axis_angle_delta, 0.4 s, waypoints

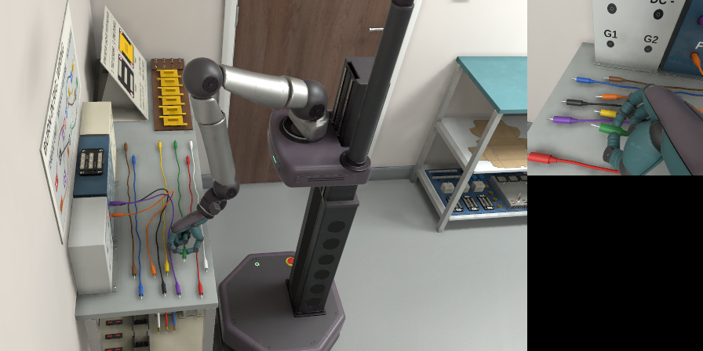R 426 233 43, 6 52 -86, 99 -15 -3, 1, tips 18 35 106, 19 57 108, 7 45 62, -10 43 56, -22 42 51. Base. Camera 494 1208 1295, -20 -70 -68, -98 17 11

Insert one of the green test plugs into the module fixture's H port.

position: 2.1 -4.3 9.1; rotation: 0.10 0.14 -0.98 21.3; gripper: 0.0; thumb: 0.1 0.7 -0.3; index: 0.1 -0.6 -0.3; middle: 0.0 0.0 0.0; ring: 0.0 0.0 0.0; little: 0.0 0.0 0.0
base: 0.0 0.0 0.0
